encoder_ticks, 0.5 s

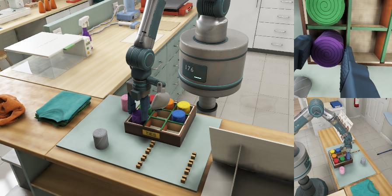R joints -7 49 99 0 32 3, 592 73 86, 0 0 -100, -8 100 0, 51. Torso joints 355. Base. Camera 1172 685 703, -59 -60 -53, -70 72 -4
1964,2609,3177,2048,2406,2077,51,355,0,0,2048

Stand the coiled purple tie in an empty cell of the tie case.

1964,2615,3178,2048,2397,2077,43,355,0,0,2048
